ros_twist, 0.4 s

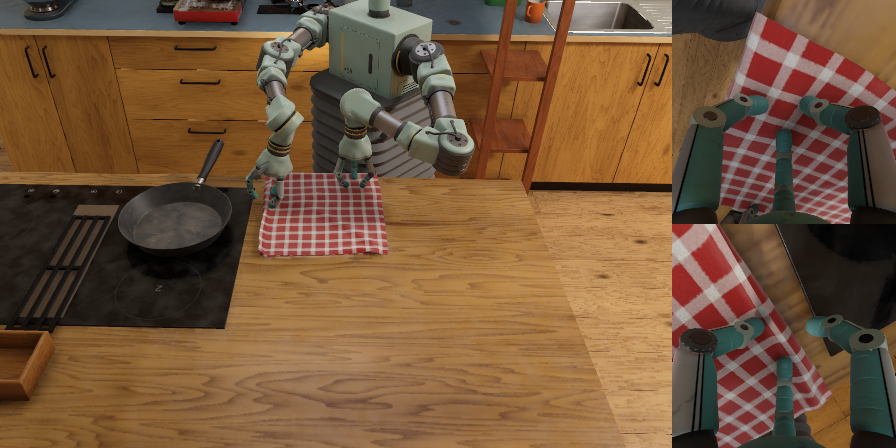R 578 127 19, 18 -17 -97, -22 -97 12, 48, tips 0 -31 147, 28 17 147, -27 16 146. L 346 230 16, 0 0 -100, -26 97 0, 36, tips 0 26 147, 22 -13 147, -22 -13 146. Camera 1378 1223 980, -55 -57 -62, -72 69 1

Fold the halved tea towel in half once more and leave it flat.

right_twist: {linear: {x: 0.000, y: 0.000, z: -0.003}, angular: {x: 0.00, y: 0.00, z: 0.00}}
right_gripper: {position: 0.049}
right_thumb: {thumb_x: 0.000, thumb_y: -0.003, thumb_z: -0.001}
right_index: {index_x: 0.000, index_y: 0.000, index_z: 0.000}
right_middle: {middle_x: -0.002, middle_y: -0.001, middle_z: 0.002}
left_twist: {linear: {x: 0.008, y: 0.012, z: 0.052}, angular: {x: 0.00, y: 0.06, z: -0.22}}
left_gripper: {position: 0.058}
left_thumb: {thumb_x: 0.000, thumb_y: 0.027, thumb_z: -0.001}
left_index: {index_x: 0.025, index_y: -0.011, index_z: -0.001}
left_middle: {middle_x: -0.025, middle_y: -0.015, middle_z: 0.001}
